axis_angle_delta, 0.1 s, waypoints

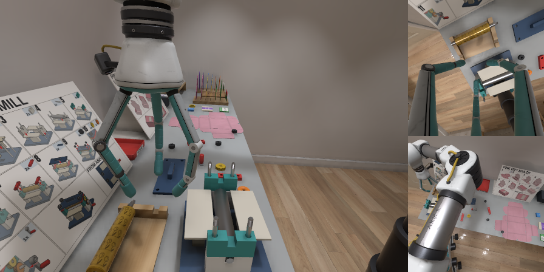R 598 -152 171, 0 2 -100, -97 -25 -1, 61, tips 0 -37 200, 31 19 200, -32 19 200. Base. Camera 633 127 364, -35 -86 -38, -93 35 5

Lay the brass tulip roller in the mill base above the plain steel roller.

position: 3.4 -2.4 -0.3; rotation: -0.02 0.01 -1.00 18.4; gripper: 6.1; thumb: 0.0 0.0 0.0; index: 0.0 0.0 0.0; middle: 0.0 0.0 0.0
base: 0.0 0.1 0.0
